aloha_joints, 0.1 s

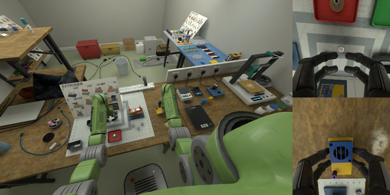R joints 14 -2 46 58 135 127 -54, 514 -301 43, 0 0 -100, -100 7 0, 54, tips 18 -35 146, 18 35 146, -18 35 146, -18 -35 146. L joints -7 10 32 60 135 127 50, 554 143 41, 0 0 -100, 2 100 0, 15, tips 18 16 131, 18 -15 131, -18 -15 130, -18 15 130. Torso joints 847. Base. Camera 107 -23 789, 60 -18 -78, -29 -96 0
[-0.114, 0.177, 0.553, 1.044, 2.354, 2.216, 0.879, 0.12, 0.018, 0.016, 0.131, 0.018, -0.015, 0.131, -0.018, -0.015, 0.130, -0.018, 0.015, 0.130, 0.236, -0.034, 0.800, 1.007, 2.361, 2.211, -0.949, 0.42, 0.018, -0.035, 0.146, 0.018, 0.035, 0.146, -0.018, 0.035, 0.146, -0.018, -0.035, 0.146, 0.847, 0.000, 0.000, 0.000]

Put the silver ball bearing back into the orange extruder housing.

[-0.114, 0.179, 0.548, 1.043, 2.359, 2.209, 0.883, 0.16, 0.018, 0.019, 0.131, 0.018, -0.019, 0.131, -0.018, -0.019, 0.130, -0.018, 0.019, 0.130, 0.236, -0.034, 0.801, 1.007, 2.360, 2.212, -0.949, 0.31, 0.018, -0.028, 0.145, 0.018, 0.025, 0.144, -0.018, 0.025, 0.144, -0.018, -0.024, 0.144, 0.848, 0.000, 0.000, 0.000]
